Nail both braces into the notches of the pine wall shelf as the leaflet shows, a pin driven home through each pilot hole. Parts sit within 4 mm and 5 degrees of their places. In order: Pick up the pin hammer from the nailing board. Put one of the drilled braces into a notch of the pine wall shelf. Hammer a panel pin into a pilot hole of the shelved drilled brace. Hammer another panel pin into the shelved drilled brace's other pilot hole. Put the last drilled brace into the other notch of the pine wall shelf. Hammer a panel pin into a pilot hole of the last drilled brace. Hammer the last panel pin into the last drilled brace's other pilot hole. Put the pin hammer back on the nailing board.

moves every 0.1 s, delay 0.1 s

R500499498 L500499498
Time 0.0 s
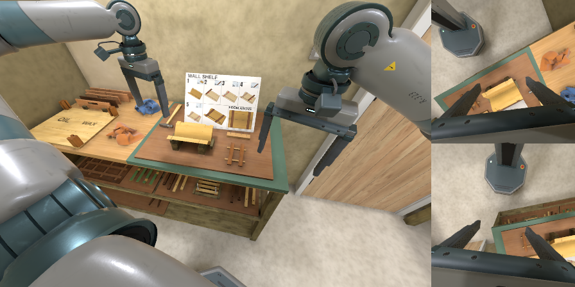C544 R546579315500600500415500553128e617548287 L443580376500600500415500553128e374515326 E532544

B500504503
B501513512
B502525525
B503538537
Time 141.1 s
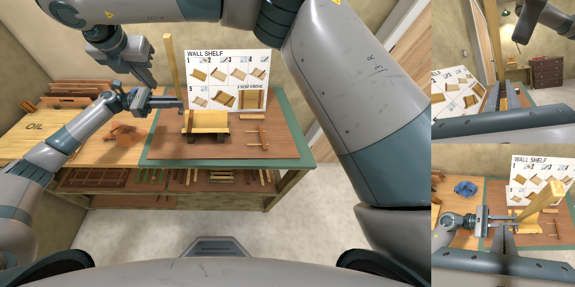C552 R450571364508587549599499486002e531515332 L470594374600500501501500400015e369601295 E500552

hold
hold
hold
R511499497
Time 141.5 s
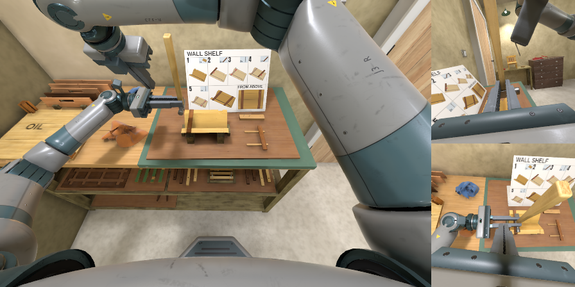C552 R449572364507587549599500487002e530515331 L470594374600500501501500400015e368601295 E500552

R523499495
R543500494
R558500493
R567500493
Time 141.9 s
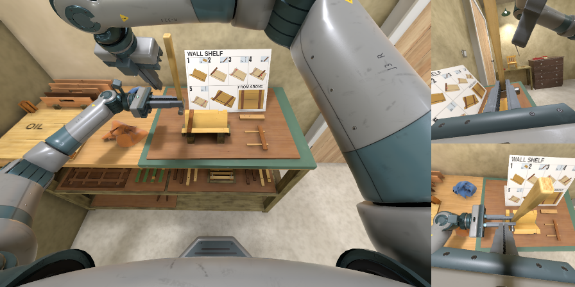C552 R458572363507586550599500487002e536515333 L470594374600500501501500400015e369601295 E500552

R569500494
R568505498500500500500
R566511503501499500500 L500499500
R563520513503498499500 L498502506
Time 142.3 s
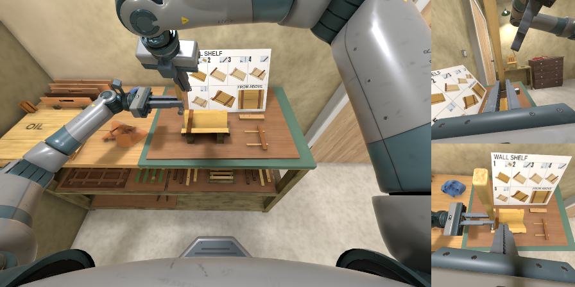C552 R480573362506586550599501488002e558515336 L470594374600500501501500400015e368601295 E500552

R559527521505497499500 L495507516
R555532527506497499500 L491515530500499500500
R553533529506497499500 L487522542500498500500
R552534528506497500500e554527494 L484526549
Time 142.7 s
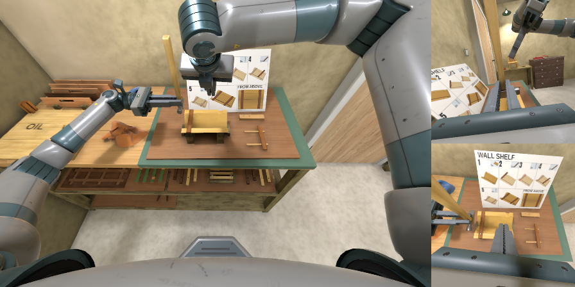C552 R500582370505583555600501491002e579521337 L467598381600500502502500400015e371601298 E500552

R551534527506496500500 L483526549500497500500
R551535527506496500500 L486521541
R551535527506496500500 L490515530
R551534528507497500500 L495508517
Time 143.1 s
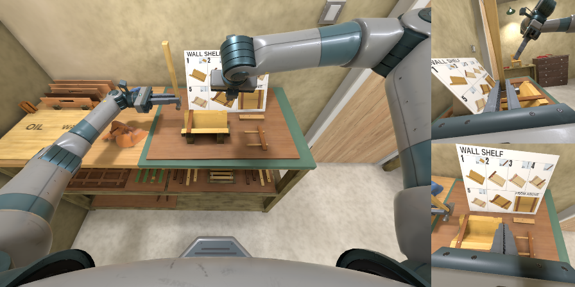C552 R517595380502579561600501495002e597531334 L461607396600500504504500400015e382602308 E500552

R552534527507497500500e550530480
R550537526506497500500e545528479
R545541524506497500500
R534551518504497499500
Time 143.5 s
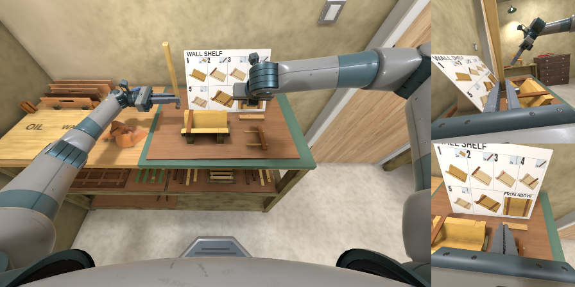C552 R534607389500575566600501499002e614541328 L460608400600500505505500400015e385600311 E500552

R522559511503498500500e513540493 Le505500503
R510563505502499500500e502542498
R503561501e495540501
R500551499e492535502
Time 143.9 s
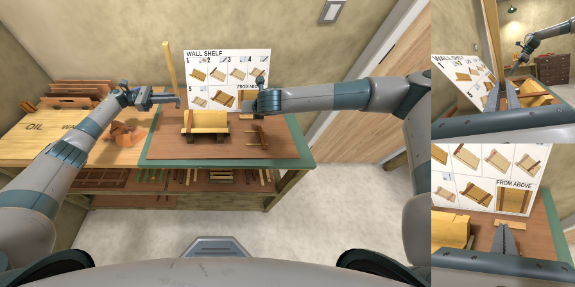C552 R541627394499573569600500501002e621553324 L460608400600500505505500400015e385601311 E500552

R499537498e493524502
R499520498e496514501
hold
R500501499
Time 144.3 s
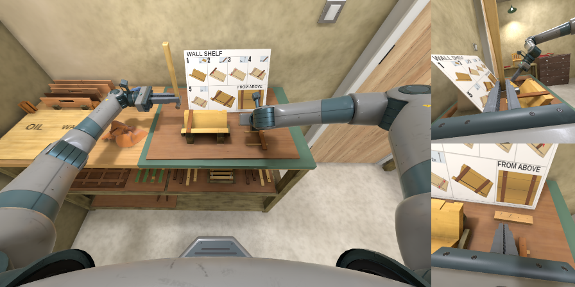C552 R541639393499572569600501501002e619563324 L460609399600500505505500400015e386601311 E500552

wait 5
R500498500
hold
hold
R500499499
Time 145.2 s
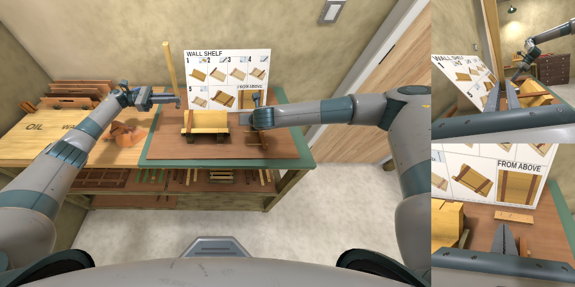C552 R540639394499572569600501501002e619563324 L460608400600500505505500400015e386601311 E500552

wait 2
R500502499
R500505500500500499500
R500507500
R500507500
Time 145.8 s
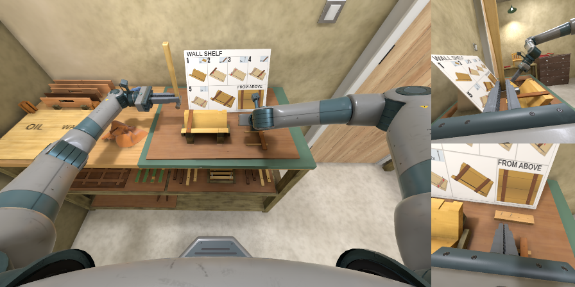C552 R540641394499572569600500501002e618564325 L460608400600500505505500400015e386601311 E500552

R500506500
R500506499
R500509499
R501511498
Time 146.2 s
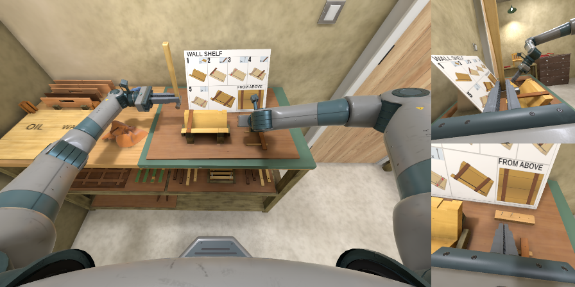C552 R540642395499571570600500501002e618565325 L460608400600500505505500400015e386601312 E500552

R501513498
R502514497
R502515497
R503517496
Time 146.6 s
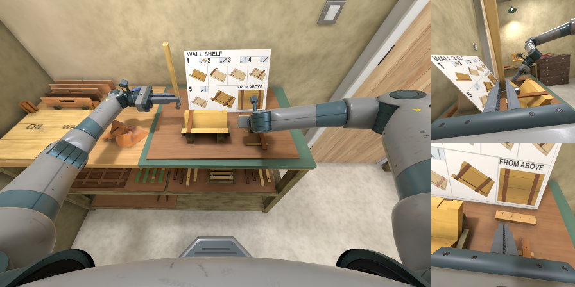C552 R540642396499570571600500501002e618566325 L460609400600500505505500400015e386601312 E500552

hold
R502515496496500500504
R501509497498500500490
hold
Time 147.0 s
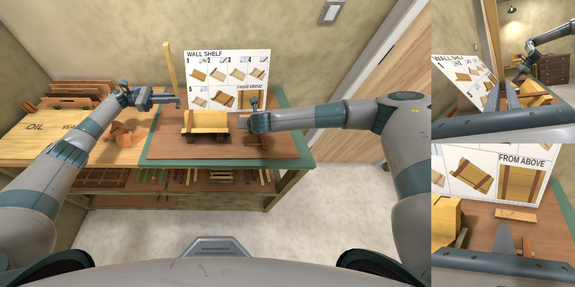C552 R540644395499571570600500501000e617567325 L460609400600500505505500400015e386601312 E500552

hold
hold
hold
hold
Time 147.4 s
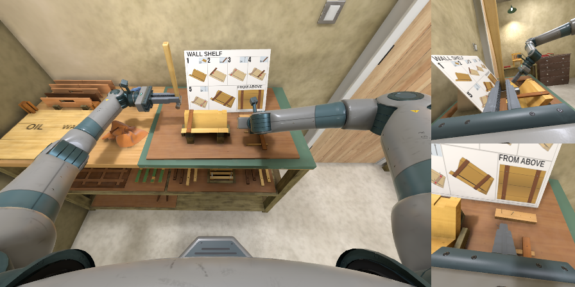C552 R540644395499571570600500501000e617567325 L460608400600500505505500400015e386601312 E500552

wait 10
R501503498
R501496498e499492502
R501488498497499500500
R501481498497497499500
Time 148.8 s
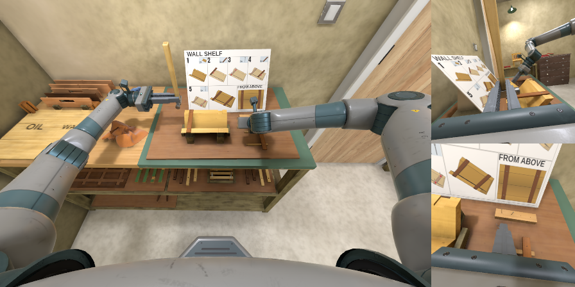C552 R540644395499572570600500501000e617567325 L460609400600500505505500400015e386601312 E500552

R500481497492491496500
R500488496487485493514
R501494496482480491507
R502496496480477491495
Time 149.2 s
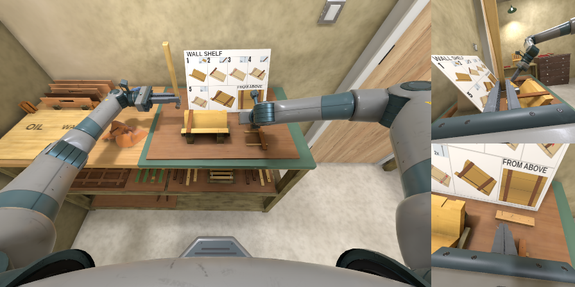C552 R540639394497577564599496510014e618559325 L460608400600500505505500400015e385601311 E500552

R502495496479476490500e490463507 Le504500503
R502494495478475490500
R502494494478475490500
R503495494478475490504
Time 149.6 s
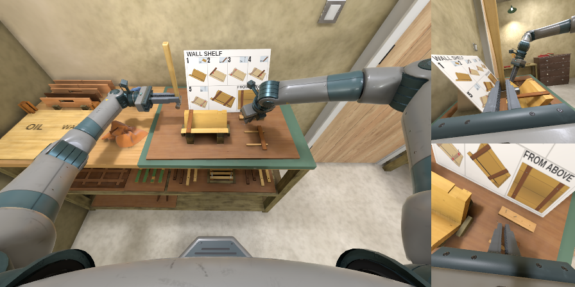C552 R541638393492591542592490538008e616547327 L460608400600500505505500400015e385601311 E500552

R503495494479475490500
R504495494479476490500
R503499494481478491500
R503505494484482493500
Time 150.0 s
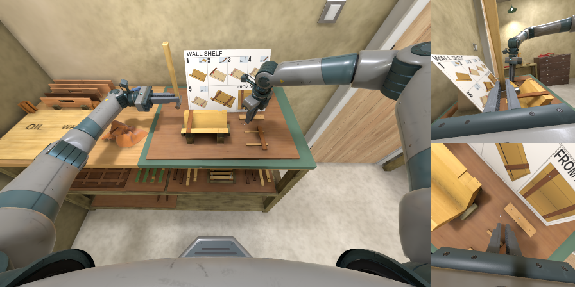C552 R542637391495599516576493565012e609542331 L460608400600500505505500400015e386601311 E500552

R502515495490488495500
R502519497495494498505
R501516498
R502508499
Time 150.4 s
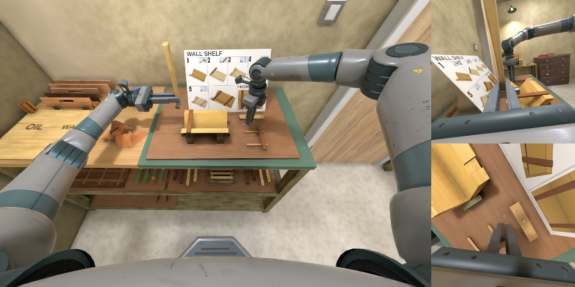C552 R542640390500600500563499577016e602545334 L460609399600500505505500400015e386601311 E500552

R501502499501500500497
hold
hold
hold
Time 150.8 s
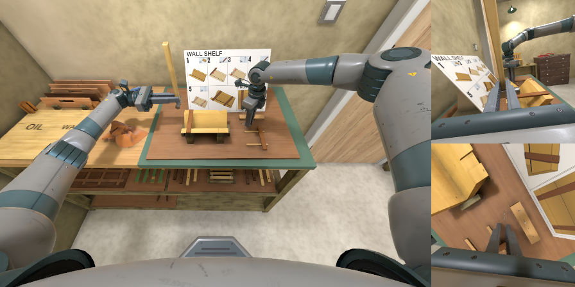C552 R543643390500600501563499577014e601547334 L460608399600500505505500400015e386601311 E500552

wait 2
R499501500500499500503
R497503502500497500496
R495505504499494500500
R495506505499493500500
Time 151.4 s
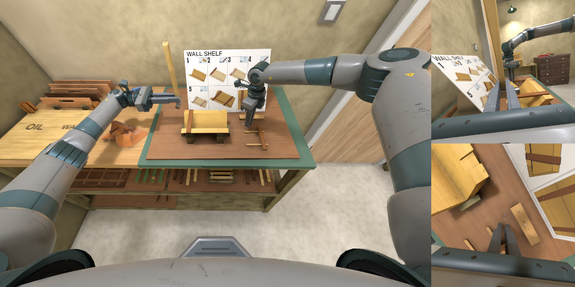C552 R542643391500600501562499579010e601547334 L460608399600500505505500400015e386601311 E500552

R496505504
R498504502500497500500
R499504500
R500504499
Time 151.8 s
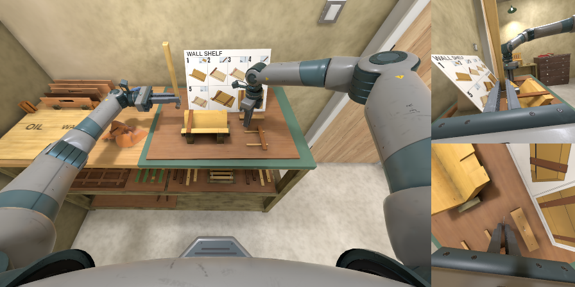C552 R541645392501600499557500582010e598549335 L460609399600500505505500400015e386601311 E500552

hold
hold
R501501499500500500497
hold
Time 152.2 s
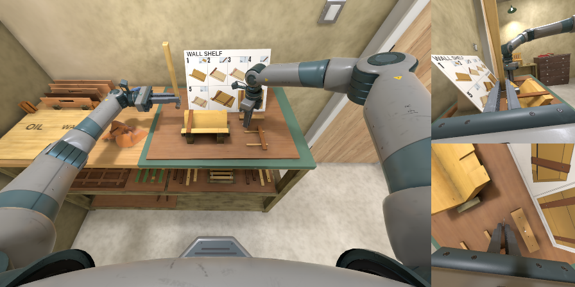C552 R540646393500600500557500582010e598550336 L460609399600500505505500400015e386601311 E500552

R501501499500500500497
hold
hold
hold
hold
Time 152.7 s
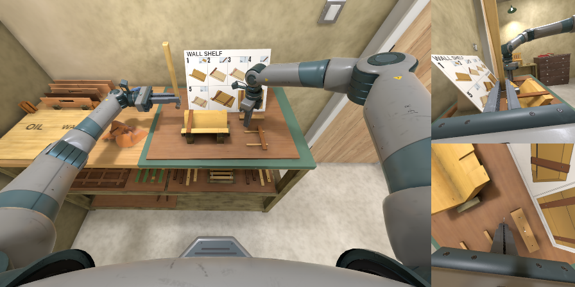C552 R540646393500600500557500582002e598550336 L460609400600500505505500400015e386601311 E500552

hold
hold
R501493498 L503494492
R501484498 L507489483
R501466498 L511481468500501500500e476502479
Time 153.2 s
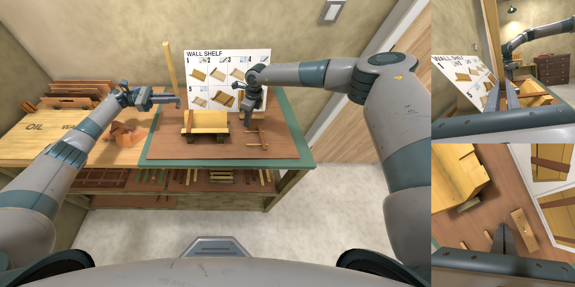C552 R541646392501600500557500582002e598550336 L461608399600500505505500400015e385601311 E500552

R500451498 L515475455500502500500e470501473
R499438498 L517471447e468499471
R497435497500499501500 L517472447500503499500
R487440494501496503500 L514476456
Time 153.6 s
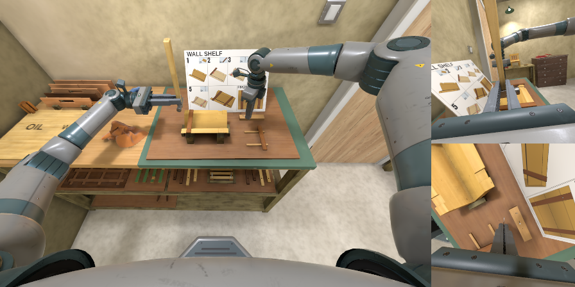C552 R540630392500600500557500582002e600542335 L466601385600501504504500400015e375602302 E500552

R474449491502492507500e499476497 L511481467
R456466486503487511500 L507488481
R443481483504483515500
R434491479505480517500
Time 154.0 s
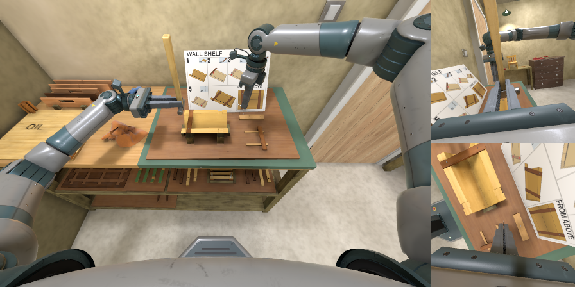C552 R530613390492600502548502588002e601532333 L469595374600500502502500400015e368601295 E500552

R431494478505480518500
R430493477505480518500
R430492476505480519500e488518507
R431491475505480518500
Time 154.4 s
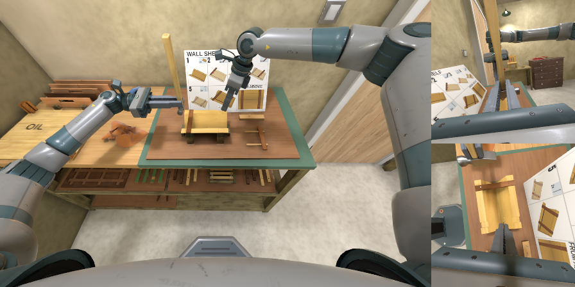C552 R507611382472596504525504597002e599536334 L469595374600500502502500400015e368601295 E500552

R436491477505481518500
R448493481504484515500
R462495486503488511500
R479497491502493507500
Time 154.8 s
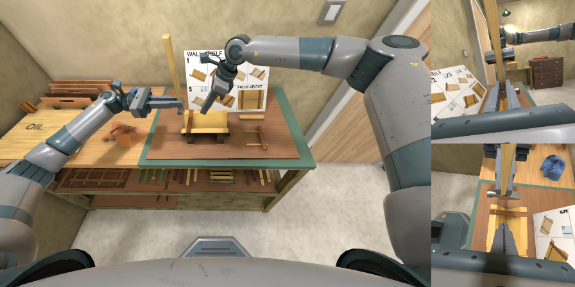C552 R486609375454589501504501600002e594542337 L469595374600500502502500400015e368601295 E500552

R491498495
L501498498
hold
hold
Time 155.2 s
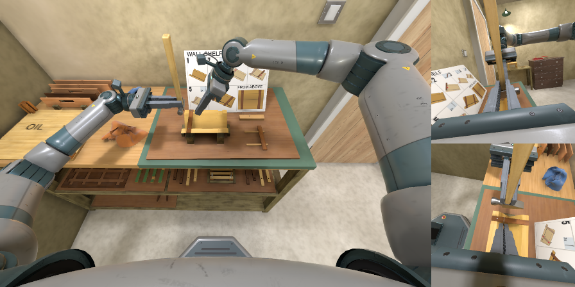C552 R482609374450587500499500600002e593545337 L469595374600500502502500400015e368601295 E500552

hold
R496499499
R491500499
R486499499
R485499499
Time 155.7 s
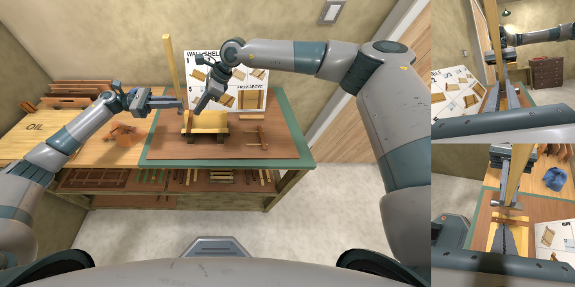C552 R480609374450587499499500600002e592545338 L469595374600500502502500400015e368601295 E500552

R486498500
R488497499
R493495499
R497492499501499500500
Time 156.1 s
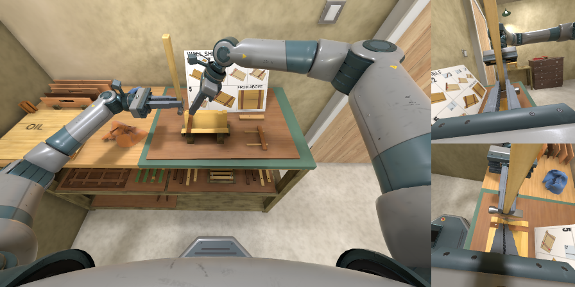C552 R475609374450587499499500600002e587545339 L469595374600500502502500400015e368601295 E500552

R500491499
R501491499
R501492499500500501500
R501493500
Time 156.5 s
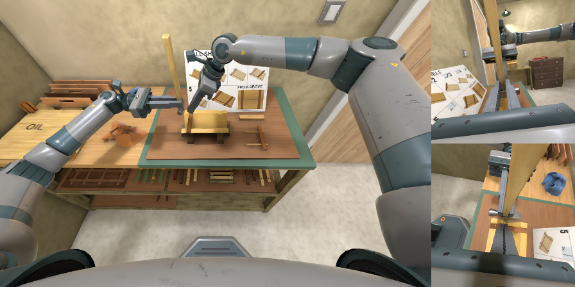C552 R475606374450587500498499600002e586544339 L469595374600500502502500400015e368601295 E500552

R501494500499500504500
R501495499499500507500
R501495499500500510500
R501495499500500512500
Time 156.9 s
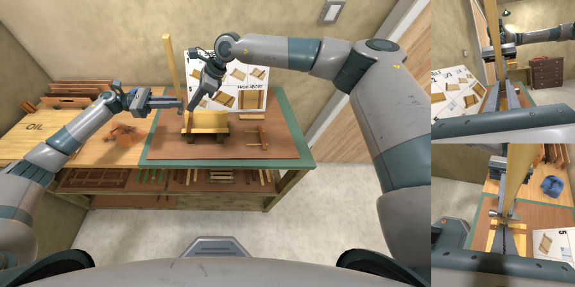C552 R475605374446584499499500600002e588544339 L469595374600500502502500400015e368601295 E500552

R500494499500500513500
R499495498500500514500
R499495498500500514500
R499496498500500514500
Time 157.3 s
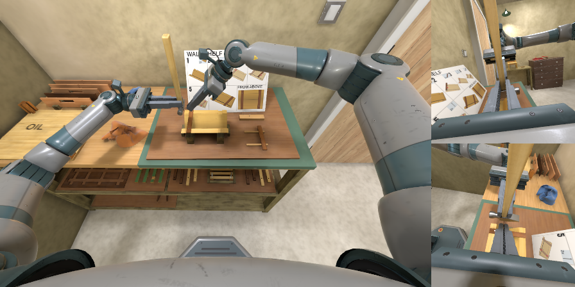C552 R474603375434575499499500600002e594551337 L469595374600500502502500400015e368601295 E500552

R499495499500500514500
R498495499500500514500
R497496499500500514500
R496496498499500513500
